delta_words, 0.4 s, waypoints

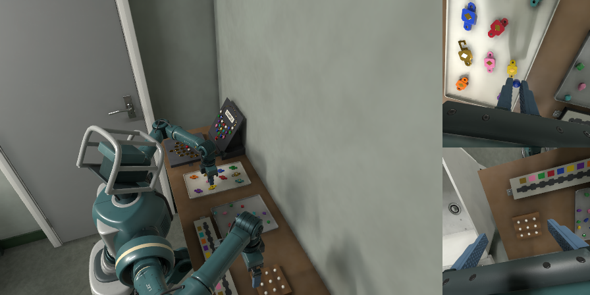R 43 888 504, 0 100 0, -31 0 95, 110. L -101 1058 1050, 1 100 0, 37 -1 -93, 14. Base. Camera 1124, -3 63 78, 100 5 0

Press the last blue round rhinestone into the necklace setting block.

R right 0 tipaway 0 L left 57 away 135 cw 2 close 14 B500500500
